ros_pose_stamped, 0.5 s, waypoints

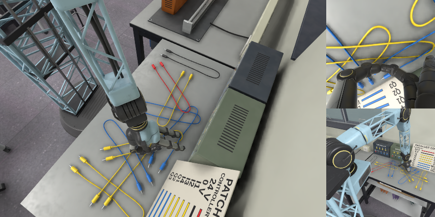R 720 -320 21, 27 -15 -95, 81 57 15, 0, tips 0 -10 159, 30 120 161, 0 7 162, -30 120 161. Camera 811 -469 712, -15 44 -89, 93 37 3
pose: {position: {x: 0.7200, y: -0.3199, z: 0.0214}, orientation: {x: 0.464, y: 0.872, z: 0.000, w: 0.157}}
gripper: {position: 0.0000}
thumb: {thumb_x: 0.0000, thumb_y: -0.0103, thumb_z: 0.1591}
index: {index_x: 0.0303, index_y: 0.1198, index_z: 0.1614}
middle: {middle_x: 0.0000, middle_y: 0.0070, middle_z: 0.1623}
ring: {ring_x: -0.0303, ring_y: 0.1198, ring_z: 0.1614}

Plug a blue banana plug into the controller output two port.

pose: {position: {x: 0.7086, y: -0.3176, z: 0.0332}, orientation: {x: 0.464, y: 0.872, z: 0.000, w: 0.155}}
gripper: {position: 0.0004}
thumb: {thumb_x: 0.0000, thumb_y: -0.0076, thumb_z: 0.1572}
index: {index_x: 0.0303, index_y: 0.1146, index_z: 0.1651}
middle: {middle_x: 0.0000, middle_y: 0.0046, middle_z: 0.1586}
ring: {ring_x: -0.0303, ring_y: 0.1145, ring_z: 0.1651}
